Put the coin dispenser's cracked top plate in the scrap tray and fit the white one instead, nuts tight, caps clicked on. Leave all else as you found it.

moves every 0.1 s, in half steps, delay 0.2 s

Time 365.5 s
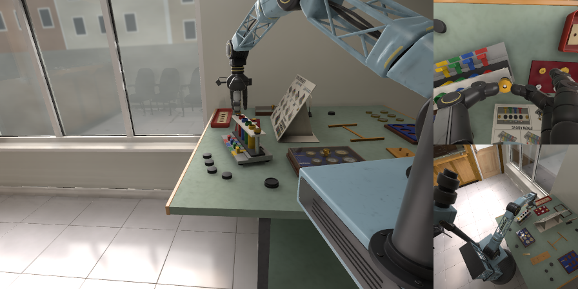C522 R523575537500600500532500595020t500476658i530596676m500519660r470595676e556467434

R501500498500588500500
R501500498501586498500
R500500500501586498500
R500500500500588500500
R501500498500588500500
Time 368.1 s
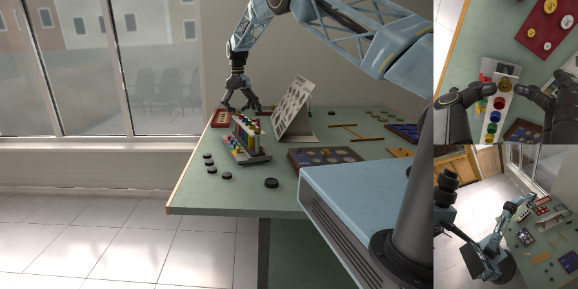C522 R523575537501600501586499552030t500472658i530611668m500525661r470609669e552467432

R500500500500414500500r500508493
R500500500500412500500i500503497
R502500501500412500500r500503498
R500498500500414500500i500501499
R498498499499414502500i500501499
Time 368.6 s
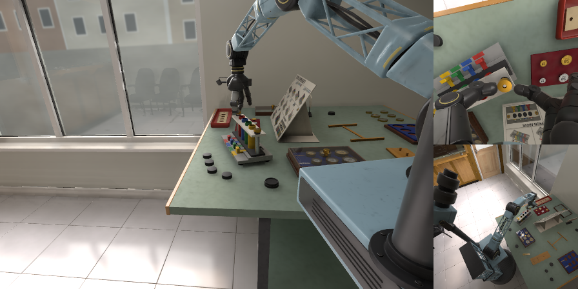C522 R523575538500600501518499598030t500472658i530623658m500526661r470624657e559467435

R500500500499414502500
R500502500500414500500
R498500499500414500500
R499500497500412500500
R501500498500412500500
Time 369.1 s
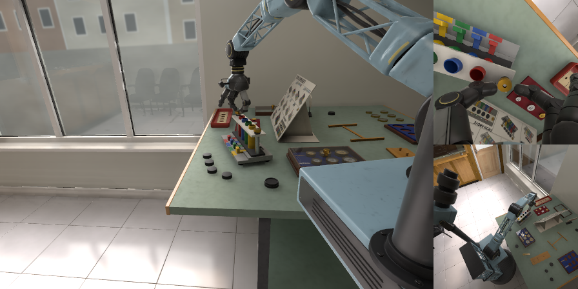C522 R522575538499600500439499580030t500472658i530624657m500526661r470625657e565467437

R500500500500414500500
R500500500500414500500
R501500498500414500500
R501500498500414500500
R501500498500412500500
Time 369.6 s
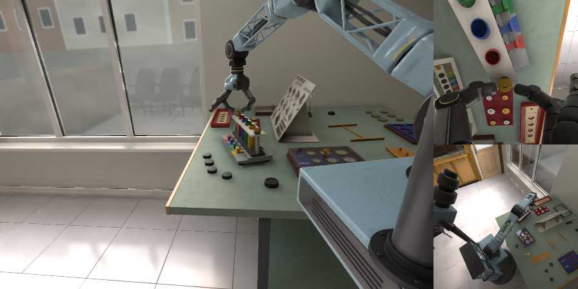C522 R522575537500600500400500508030t500472658i530624657m500526661r470625657e572468440

R501500498500412500500
R501498498500414500500
R499498497500416500500
R500500500500444500500
R500500500500478500500
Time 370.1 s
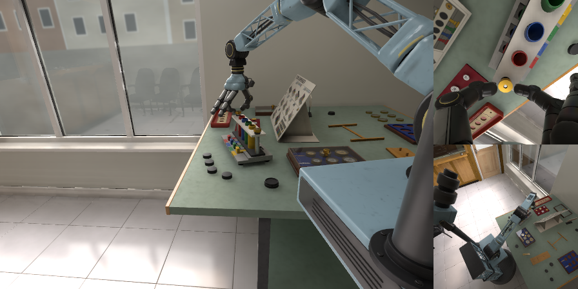C522 R522575537500600500433500426030t500472658i530624657m500526661r470625657e579469442

hold
hold
R500500500500504500500t500501500m500498500
Rt500505500m500495500
R500500500500504500500m500494500
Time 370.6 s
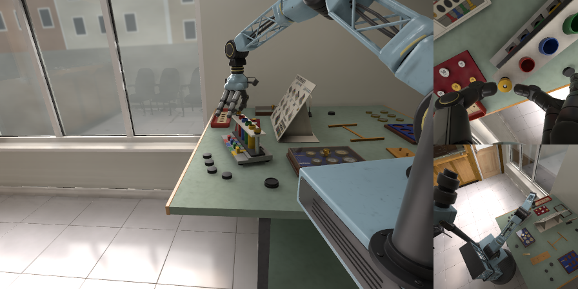C522 R522575537500600500440500420030t500472658i530624657m500525661r470625657e579470442

R500500500t500504500m500494500
R500500500500504500500t500499500m500494500
R500500500500510500500t500500499m500498499
R500502500500538500500t500502498i500497503m500494497r500498502
R499502502500570500500t500505497i500494505m500492495r500493506
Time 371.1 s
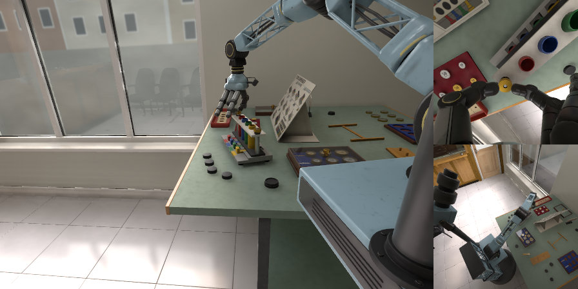C522 R522575537500600500437500422021t500475659i530624657m500520661r470625657e579470442

R499500502500586500500t500505497i500493506m500491495r500491508
R501500503500588500500t500507497i500492506m500490495r500491507
R501498503500588500500i500492506r500492506
R501498503500588500500i500492506r500493505
R501500503500586500500i500492505
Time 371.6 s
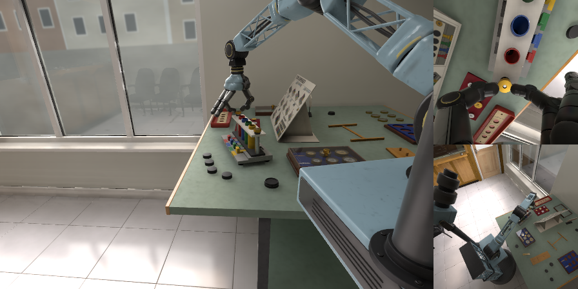C522 R522575537500600499402500481020t500475658i530616664m500519660r470614666e573468440

R501500503500586500500i500492505
R501500503500588500500i500492505r500501499
R502500501502588501500i500492505
R502500501502586501500i500492504
R502500501500586500500
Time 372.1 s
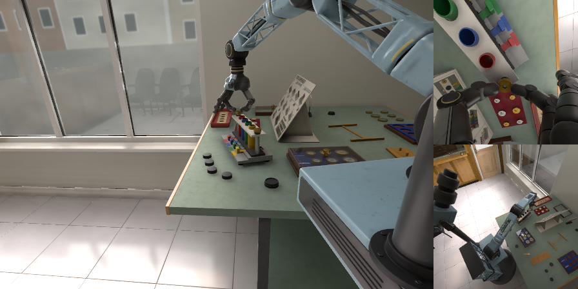C522 R522575537499600500420500560020t500475658i530604672m500519660r470605672e566467437

R502500501500588500500i500495502
R502500501500588500500
R502500501500586500500
R502500501500586500500
R502500501501588498500
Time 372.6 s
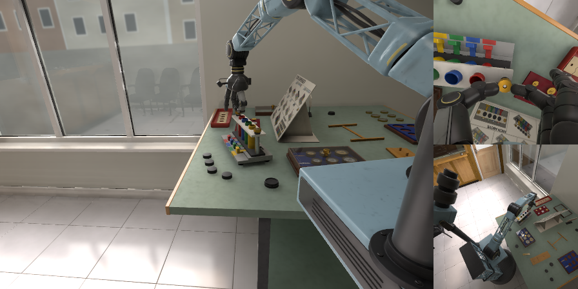C522 R523575538499600500499500600020t500475658i530596676m500519660r470603674e560467435

R500500500501588498500
R500500500500586500500
R500500500500586500500
R500500500500588500500
R501500498500588500500
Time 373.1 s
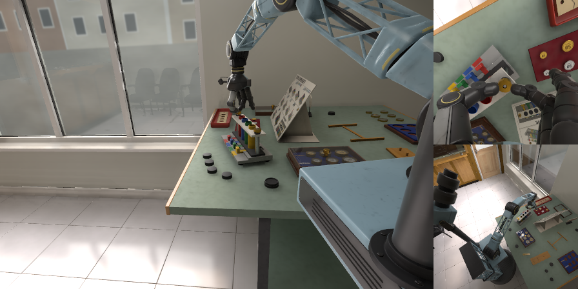C522 R523575537500600500568500574020t500475658i530596676m500519660r470603674e553467432

R501500498500586500500
R501500498501586498500
R499500497499588497500
R498500499498588499500
R498500499500586500500
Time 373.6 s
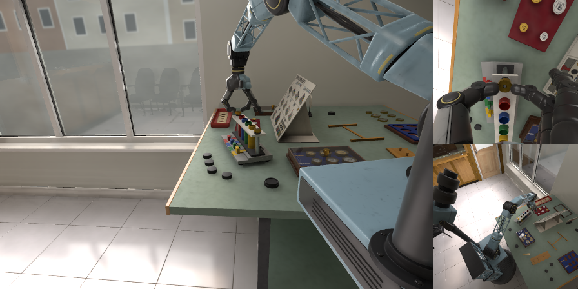C522 R523575537501600500600499490020t500476658i530596676m500519660r470603674e546469430

R500500500500570500500
R500500500500536500500
hold
hold
R500500500501494498500t500505498m500491496r500504497
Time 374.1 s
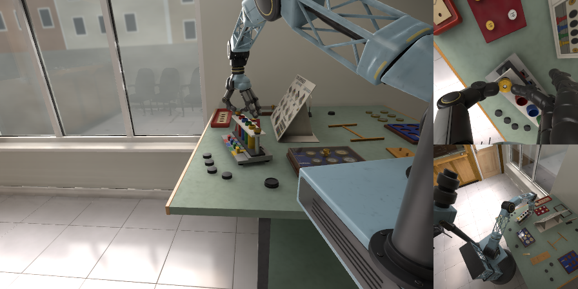C522 R523575537500600500583500444020t500476658i530596676m500520660r470603674e542470429

R500500500500486500500t500502499m500497499r500502499
R500500500500458500500t500499500m500501500r500501500
R502500501500428500500
R502500501500414500500t500498500m500501500
R502500501500412500500m500501500r500499500
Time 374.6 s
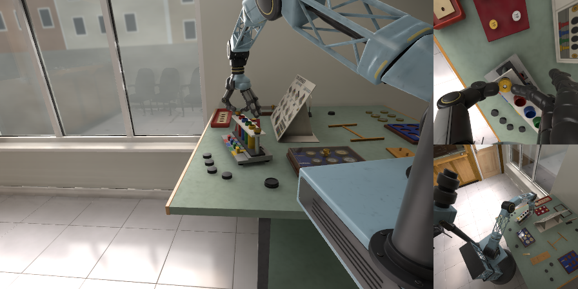C522 R523575537501600500593499464021t500475658i530596676m500520660r470603674e544469429

R500500500500412500500t500497500i500504498m500504500r500502499
R500498500500414500500t500497500i500514493m500505500r500511493
R500498500500414500500t500498500i500520489r500514490
R502498501500412500500i500519488r500513490
R499500502499412502500i500512491r500509493
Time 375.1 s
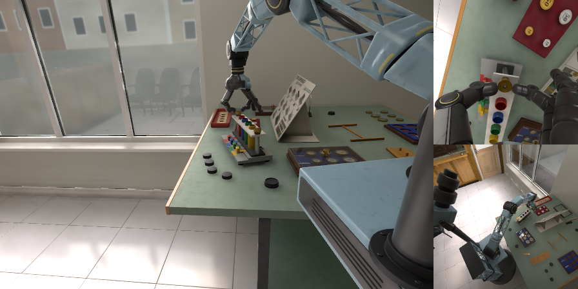C522 R523575537501600501589499545028t500472658i530605672m500524661r470609670e551467432

R499500502499414502500i500506495
R500500500500414500500i500505496
R498498499500412500500i500508493r500505496
R498498499500412500500i500505496r500505495
R500500500500414500500i500503497
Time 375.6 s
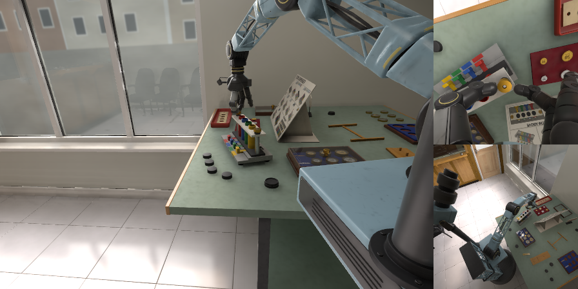C522 R523575538500600501525499597030t500472658i530621661m500526661r470620662e558466434

R500500500500414500500r500505496
R498500499500414500500
R500500500498414499500
R499500497498412499500
R501500498499412502500
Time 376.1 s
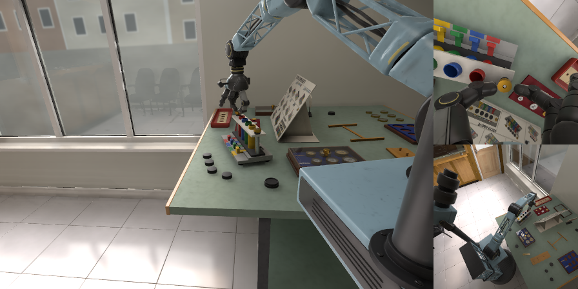C522 R522575538499600501445499584030t500472658i530625657m500526661r470622659e565467437

R498500499499414502500
R500500500500414500500
R498500499500414500500
R501500498500414500500
R501500498500412500500
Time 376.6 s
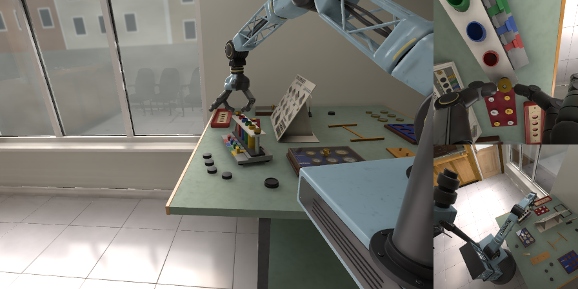C522 R522575537500600500400500507030t500472658i530625657m500526661r470623658e572468440

R501502498500412500500
R501500498500414500500
R503500499500414500500
R501500498500430500500
R500500500499466502500
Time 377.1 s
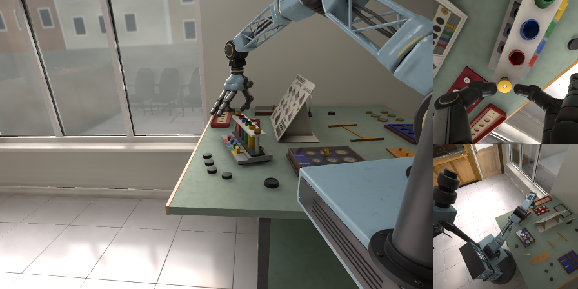C522 R522575537500600499423500436030t500472658i530625657m500526661r470623658e578470442

R498498499499492502500
R500500500500500500500
hold
R500500500500502500500t500503500m500496500r500501499
R500500500500504500500t500505500m500494500
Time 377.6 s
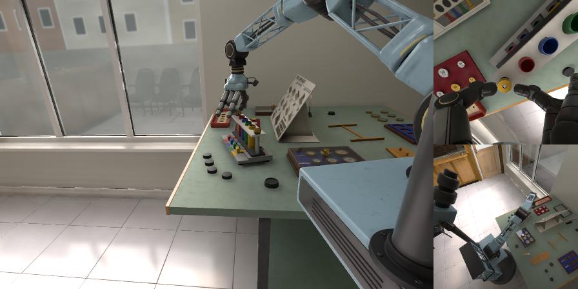C522 R522575537500600499441499420030t500472658i530625657m500526661r470623658e580470443

Rt500505500
R500500500500502500500t500504500m500494499r500502498
R499500502500504500500t500498500m500494500
Rt500500499i500499501m500497499
R499500502500520500500t500502498i500495504m500494497r500500499
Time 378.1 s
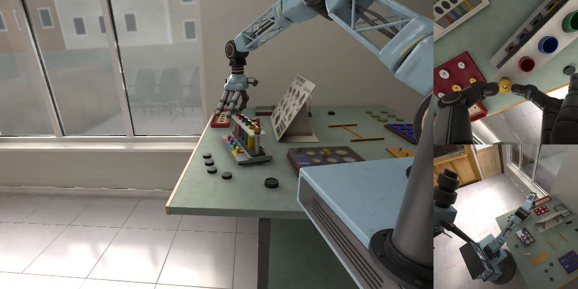C522 R522575537500600499438499422021t500475658i530625657m500520661r470622659e579470443

R501502503500554500500t500505497i500493506m500491495r500496503
R501500503500578500500i500492506m500491495r500493506
R501500503500586500500t500505498i500492506r500493505
R501500503500588500500t500507498i500492506m500489495r500495503
R499500502501588498500i500492505r500496503
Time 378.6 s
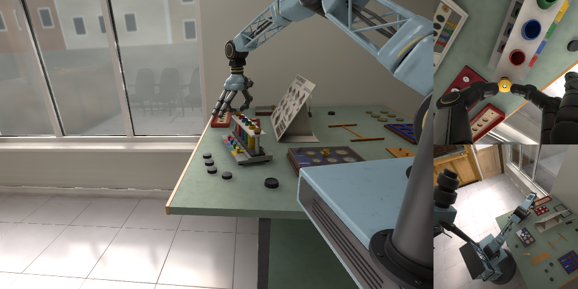C522 R522575537499600499407499463020t500475658i530616664m500519660r470613667e575469441

R500500500501588498500i500492505r500493504
R502502501500586500500i500492505r500493504
R502502501500586500500i500492505r500496502
R502502501500588500500t500506497i500492505r500495502
R502502501500588500500i500492504r500495503
